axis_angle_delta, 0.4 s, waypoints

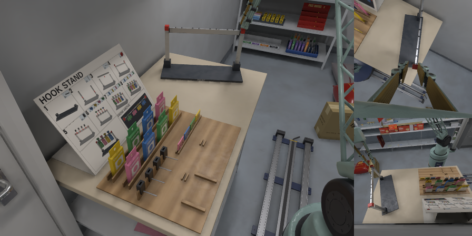R 493 -788 1124, 23 8 -97, 34 -94 0, 35. Base. Camera 293 427 1529, 31 -70 -64, -91 -42 1

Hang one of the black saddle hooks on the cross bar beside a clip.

position: 0.1 16.3 0.7; rotation: 0.13 -0.08 0.99 8.9; gripper: 2.4
base: 0.0 0.0 0.0
